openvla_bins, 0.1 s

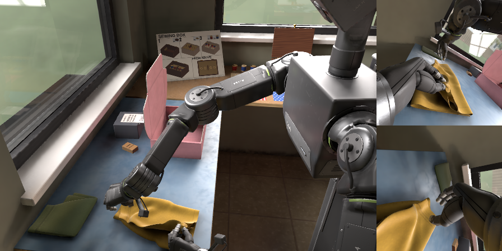R -205 250 920, 4 50 86, -100 10 -1, 36, tips 13 15 104, 18 63 105, 3 64 105, -11 64 102, -23 65 91. L -24 300 860, -7 -27 96, 100 5 9, 0, tips 11 -31 105, 18 -42 106, 3 -43 106, -11 -38 102, -23 -40 92. Base. Camera 753, -1 -85 -52

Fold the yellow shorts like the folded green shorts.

128 128 128 128 128 128 112 128 128 128 128 128 128 128 128 128 128 128 128 128 128 128 128 128 128 128 128 128 0 128 128 128 128 128 128 128 128 128 128 128 128 128 128 128 128 128 128
